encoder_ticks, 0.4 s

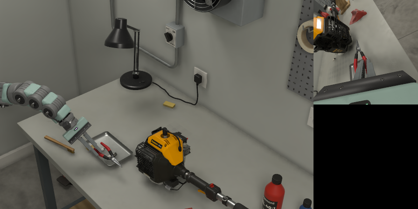R joints -46 -2 -23 31 -46 -21 -144, 487 344 81, 64 29 -72, -10 -89 -44, 9. Torso joints 530. Base. Camera 1712 -519 1379, -58 57 -58, 70 71 -1
1524,2026,1785,2401,1521,1807,407,9,530,0,0,2048

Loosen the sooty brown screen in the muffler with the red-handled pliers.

1479,2031,1843,2394,1437,1770,416,0,529,0,0,2048
